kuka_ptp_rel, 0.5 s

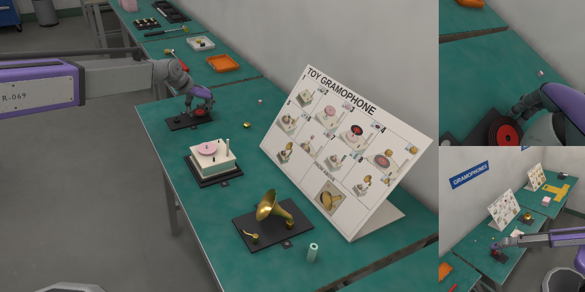R joints -27 75 201 -18 -40 30, 746 325 29, 0 0 -100, 99 12 0, 54, tips 15 12 122, 24 83 123, 6 80 123, -8 30 75, -18 31 67. Torso joints 712. Base. Camera 375 -658 692, 33 71 -62, 91 -42 -1

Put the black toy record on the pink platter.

PTP_REL {A1 1.40, A2 2.14, A3 -26.6, A4 0.24, A5 -2.26, A6 -0.13}
GRIP(52.0)
SET_index({index_x 0.0, index_y -2.4, index_z 0.0})
SET_middle({middle_x 0.0, middle_y 2.7, middle_z 0.1})
SET_ring({ring_x -0.9, ring_y 1.4, ring_z 4.4})
SET_little({little_x -0.6, little_y 1.3, little_z 2.0})
